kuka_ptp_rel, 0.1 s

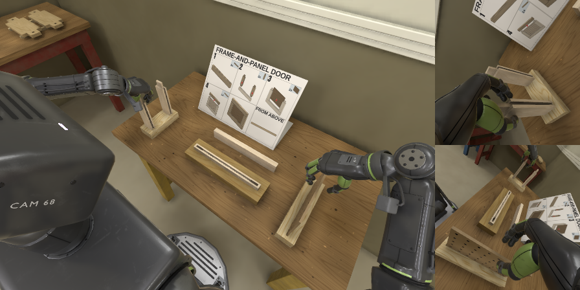R joints 56 50 -30 90 100 -103 -55, 457 -274 1006, 0 0 -100, 1 100 0, 36, tips 15 22 124, 24 72 125, 6 72 125, -10 40 66, -21 39 60. L joints 96 90 -95 133 49 -77 40, 394 412 977, 0 39 -92, -100 0 0, 35, tips 15 -23 124, 23 -72 125, 7 -73 125, -10 -40 66, -21 -39 59. Torso joints 404. Base. Camera 91 -211 1535, 46 37 -81, 61 -79 -2

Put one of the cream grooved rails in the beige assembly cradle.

R: GRIP(35.6)
L: GRIP(27.0)
L: SET_thumb({thumb_x 1.0, thumb_y -5.7, thumb_z -2.0})
L: SET_index({index_x 0.0, index_y 4.1, index_z -1.0})
L: SET_middle({middle_x -1.0, middle_y 2.8, middle_z -1.0})
L: SET_ring({ring_x 0.0, ring_y 0.0, ring_z -2.1})
L: SET_little({little_x -0.2, little_y 0.0, little_z -1.0})
